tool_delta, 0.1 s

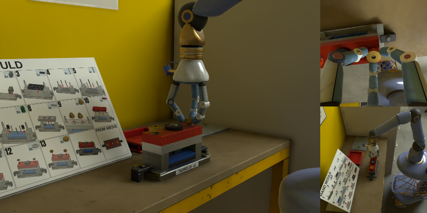R 78 177 912, -1 100 1, 98 0 19, 26, tips 0 -21 146, 18 11 146, -19 10 146. Base. Camera 295, 0 16 99, 100 -1 0

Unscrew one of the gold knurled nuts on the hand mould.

R500500500501500447484t500510496i487491493m514494494 B500500500
